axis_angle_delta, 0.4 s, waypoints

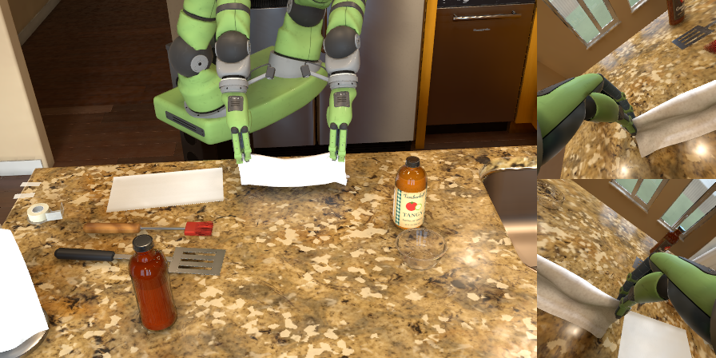R 452 -408 106, -1 0 -100, 69 -73 0, 5, tips 14 19 147, 22 38 143, 6 38 143. L 610 -260 107, 0 0 -100, -69 72 0, 4, tips 15 -25 147, 23 -44 144, 7 -44 144. Camera 1410 -1212 878, -61 56 -56, 70 71 -6

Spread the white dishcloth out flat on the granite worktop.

right position: 4.4 -4.7 -4.9; rotation: -0.02 -1.00 -0.01 0.3; gripper: 0.0; thumb: 0.1 1.2 0.1; index: -0.1 -0.6 -0.3; middle: 0.0 -0.2 -0.1
left position: 4.4 -4.6 -5.0; rotation: -0.47 -0.87 -0.13 0.3; gripper: 0.0; thumb: 0.1 -1.6 0.0; index: -0.2 0.8 -0.4; middle: -0.1 0.4 -0.2
